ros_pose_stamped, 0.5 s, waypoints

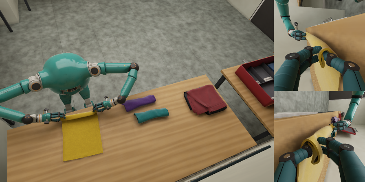R 395 -100 857, 8 93 -35, -4 36 93, 0, tips 0 -11 143, 12 3 144, -12 5 145. L 415 135 857, -10 -93 -35, 10 34 -93, 0, tips 0 11 143, 12 -2 144, -12 -6 145. Base. Camera 1097 113 2130, -48 27 -83, 37 92 8
right_pose: {position: {x: 0.3949, y: -0.0997, z: 0.8566}, orientation: {x: 0.008, y: 0.823, z: 0.567, w: 0.044}}
right_gripper: {position: 0.0000}
right_thumb: {thumb_x: 0.0000, thumb_y: -0.0113, thumb_z: 0.1430}
right_index: {index_x: 0.0115, index_y: 0.0032, index_z: 0.1440}
right_middle: {middle_x: -0.0115, middle_y: 0.0053, middle_z: 0.1449}
left_pose: {position: {x: 0.4152, y: 0.1346, z: 0.8567}, orientation: {x: -0.071, y: -0.818, z: 0.570, w: 0.010}}
left_gripper: {position: 0.0000}
left_thumb: {thumb_x: 0.0000, thumb_y: 0.0110, thumb_z: 0.1431}
left_index: {index_x: 0.0115, index_y: -0.0025, index_z: 0.1438}
left_middle: {middle_x: -0.0115, middle_y: -0.0055, middle_z: 0.1452}
base: {forward: 0.0000, left: 0.0000, turn_left: 0.000}

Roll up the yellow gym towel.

right_pose: {position: {x: 0.3968, y: -0.1001, z: 0.8592}, orientation: {x: 0.153, y: 0.806, z: 0.570, w: -0.057}}
right_thumb: {thumb_x: 0.0000, thumb_y: 0.0100, thumb_z: 0.1302}
right_index: {index_x: 0.0115, index_y: -0.0133, index_z: 0.1354}
right_middle: {middle_x: -0.0115, middle_y: -0.0130, middle_z: 0.1350}
left_pose: {position: {x: 0.4173, y: 0.1359, z: 0.8588}, orientation: {x: 0.079, y: -0.814, z: 0.565, w: 0.106}}
left_thumb: {thumb_x: 0.0000, thumb_y: -0.0113, thumb_z: 0.1309}
left_index: {index_x: 0.0115, index_y: 0.0137, index_z: 0.1348}
left_middle: {middle_x: -0.0115, middle_y: 0.0130, middle_z: 0.1347}
